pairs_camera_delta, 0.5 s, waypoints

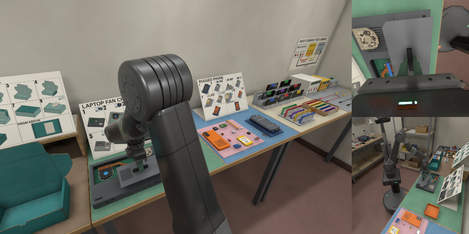R -158 220 746, 2 85 52, 44 46 -77, 13. Base. Camera 659, 0 -85 -52

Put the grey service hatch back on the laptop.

position x=-103 y=-13 z=+27 rotation rx=-0.1 ry=-0.7 rz=+0.4 grip=-13 | base forward=+0 left=+0 turn_left=+0.0
